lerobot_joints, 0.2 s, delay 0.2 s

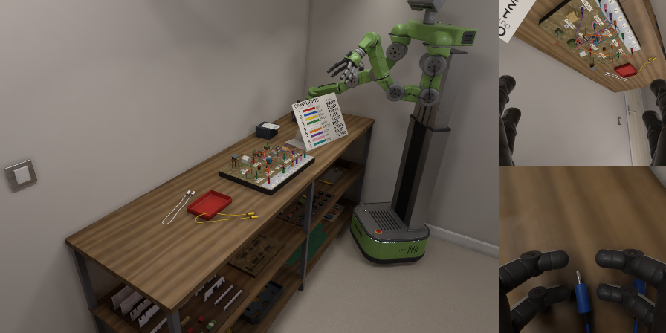R joints 37 32 23 16 64 -71 24, 649 -431 14, 58 32 -74, 49 -87 0, 22, tips 18 -19 131, 18 19 131, -18 20 131, -18 -20 131. L joints -20 -4 86 73 38 -148 -17, 559 121 473, 70 12 -71, -18 98 0, 126, tips 18 74 147, 18 -74 147, -18 -74 146, -18 74 147. Torso joints 819. Base. Camera 1211 1965 921, -8 -88 -47, -100 9 0
{"right_j1.pos": 36.8, "right_j2.pos": 32.1, "right_j3.pos": 22.7, "right_j4.pos": 16.5, "right_j5.pos": 64.2, "right_j6.pos": -70.6, "right_j7.pos": 24.2, "right_grip.pos": 17, "right_thumb_x.pos": 18.4, "right_thumb_y.pos": -19.1, "right_thumb_z.pos": 130.6, "right_index_x.pos": 18.4, "right_index_y.pos": 18.9, "right_index_z.pos": 130.6, "right_middle_x.pos": -18.4, "right_middle_y.pos": 20.3, "right_middle_z.pos": 131.1, "right_ring_x.pos": -18.4, "right_ring_y.pos": -20.0, "right_ring_z.pos": 131.0, "left_j1.pos": -19.6, "left_j2.pos": -4.1, "left_j3.pos": 86.3, "left_j4.pos": 73.1, "left_j5.pos": 37.6, "left_j6.pos": -147.7, "left_j7.pos": -17.1, "left_grip.pos": 100, "left_thumb_x.pos": 18.3, "left_thumb_y.pos": 74.2, "left_thumb_z.pos": 146.8, "left_index_x.pos": 18.4, "left_index_y.pos": -73.8, "left_index_z.pos": 146.5, "left_middle_x.pos": -18.4, "left_middle_y.pos": -74.4, "left_middle_z.pos": 146.5, "left_ring_x.pos": -18.4, "left_ring_y.pos": 73.6, "left_ring_z.pos": 146.5, "t1.pos": 818.6, "forward.pos": 0.0, "left.pos": 0.0, "turn_left.pos": 0.0}

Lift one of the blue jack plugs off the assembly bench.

{"right_j1.pos": 36.8, "right_j2.pos": 32.3, "right_j3.pos": 22.4, "right_j4.pos": 16.4, "right_j5.pos": 64.4, "right_j6.pos": -70.5, "right_j7.pos": 24.0, "right_grip.pos": 12, "right_thumb_x.pos": 18.4, "right_thumb_y.pos": -14.1, "right_thumb_z.pos": 130.5, "right_index_x.pos": 18.4, "right_index_y.pos": 13.9, "right_index_z.pos": 130.5, "right_middle_x.pos": -18.4, "right_middle_y.pos": 15.4, "right_middle_z.pos": 131.0, "right_ring_x.pos": -18.4, "right_ring_y.pos": -14.6, "right_ring_z.pos": 131.0, "left_j1.pos": -19.6, "left_j2.pos": -4.1, "left_j3.pos": 86.2, "left_j4.pos": 73.0, "left_j5.pos": 37.6, "left_j6.pos": -147.6, "left_j7.pos": -17.1, "left_grip.pos": 100, "left_thumb_x.pos": 18.3, "left_thumb_y.pos": 74.3, "left_thumb_z.pos": 146.3, "left_index_x.pos": 18.4, "left_index_y.pos": -74.2, "left_index_z.pos": 146.4, "left_middle_x.pos": -18.4, "left_middle_y.pos": -74.3, "left_middle_z.pos": 146.5, "left_ring_x.pos": -18.4, "left_ring_y.pos": 74.0, "left_ring_z.pos": 146.4, "t1.pos": 818.6, "forward.pos": 0.1, "left.pos": 0.1, "turn_left.pos": 0.0}
